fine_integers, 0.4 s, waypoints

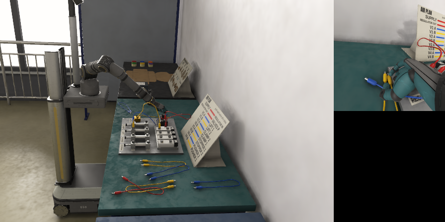R 579 -124 45, 32 43 -84, 79 -61 -1, 13, tips 14 22 90, 15 57 92, 5 36 62. Base. Camera 387 -1958 832, 11 92 -39, 99 -10 6
57893,-12438,4525,-25073,-12315,-7250,1274,1375,2162,9011,1459,5746,9194,508,3646,6221,0,0,0

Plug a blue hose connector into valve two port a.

60340,-9274,272,-25753,-12487,-6234,1307,1386,2101,9033,1428,5781,9128,509,3650,6169,-1,3,-1
